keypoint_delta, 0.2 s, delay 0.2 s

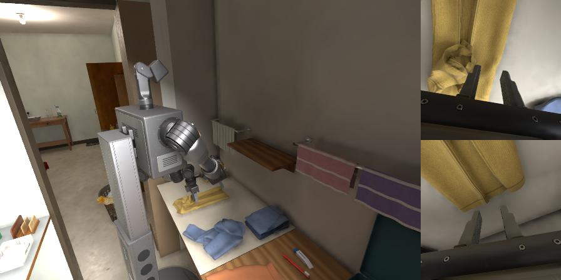R 41 795 1304, 33 94 13, -21 -6 97, 34. L -137 798 1153, 13 99 6, 44 0 -90, 35. Base. Camera 874, -2 33 94, 100 5 0

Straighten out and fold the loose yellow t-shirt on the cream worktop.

R513500492471507493499504486 L500500500500500499500500499 B500500500
